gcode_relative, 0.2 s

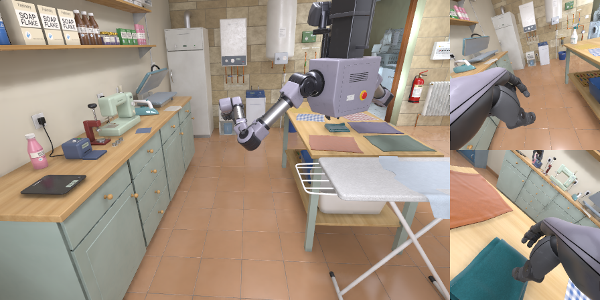R 425 -496 915, -5 2 -100, 37 93 0, 55, tips 15 11 124, 24 82 126, 5 82 125, -14 82 122, -35 82 110. L 520 321 1003, 11 -45 -89, -96 17 -21, 20, tips 15 -22 124, 23 -71 125, 5 -44 75, -11 -40 66, -27 -38 60. Base. Camera -846 1063 1459, 83 -40 -39, -45 -89 -4

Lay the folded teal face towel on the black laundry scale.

T1 G91 G1 X0.0 Y0.0 Z0.0 A0.0 B0.1 C0.1 S55.5
T2 G91 G1 X0.0 Y0.0 Z0.0 A0.0 B0.0 C0.0 S19.5
